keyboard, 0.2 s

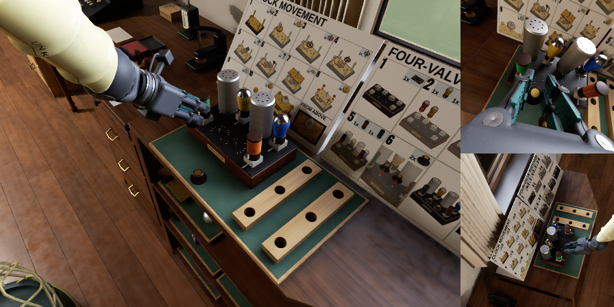R -86 446 555, 51 71 48, 69 -1 -72, 24. Camera 596, -1 73 68, 100 1 0

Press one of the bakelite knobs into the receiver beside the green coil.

> d32 r1 w13 e1 x24
